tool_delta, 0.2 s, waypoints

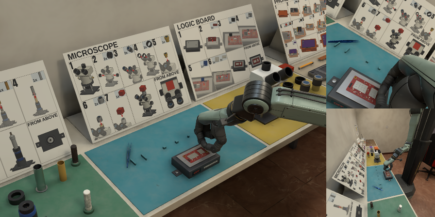R 141 743 953, -9 99 -6, -55 0 83, 0, tips 22 48 128, 25 62 130, 8 54 76, -14 52 67. Camera 790, 1 53 85, 100 -1 0

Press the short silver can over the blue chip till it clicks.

R499500500500500500500t501505498i501495497m500500500r500500500
